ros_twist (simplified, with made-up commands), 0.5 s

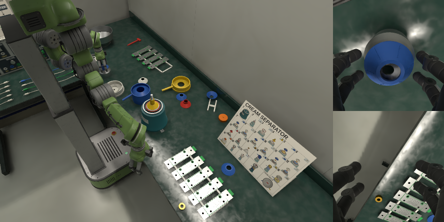R 96 -642 987, 0 0 -100, 86 51 0, 79, tips 19 -47 147, 18 48 147, -18 48 147, -18 -48 147. L 279 298 857, 0 -4 -100, 34 94 -4, 80, tips 18 48 147, 18 -48 147, -18 -48 147, -18 48 146. Base. Camera -53 -1101 1919, 35 54 -77, 83 -56 -2

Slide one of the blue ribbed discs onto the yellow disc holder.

right_twist: {linear: {x: 0.000, y: 0.000, z: 0.000}, angular: {x: 0.00, y: 0.00, z: 0.00}}
right_gripper: {position: 0.079}
right_thumb: {thumb_x: 0.000, thumb_y: 0.000, thumb_z: 0.000}
right_index: {index_x: 0.000, index_y: 0.000, index_z: 0.000}
right_middle: {middle_x: 0.000, middle_y: 0.000, middle_z: 0.000}
right_ring: {ring_x: 0.000, ring_y: 0.000, ring_z: 0.000}
left_twist: {linear: {x: -0.001, y: 0.002, z: -0.011}, angular: {x: -0.13, y: -0.02, z: 0.00}}
left_gripper: {position: 0.080}
left_thumb: {thumb_x: 0.000, thumb_y: 0.000, thumb_z: 0.000}
left_index: {index_x: 0.000, index_y: 0.000, index_z: 0.000}
left_middle: {middle_x: 0.000, middle_y: 0.000, middle_z: 0.000}
left_ring: {ring_x: 0.000, ring_y: 0.000, ring_z: 0.000}
cmd_vel: {linear: {x: 0.000, y: 0.000}, angular: {z: 0.000}}
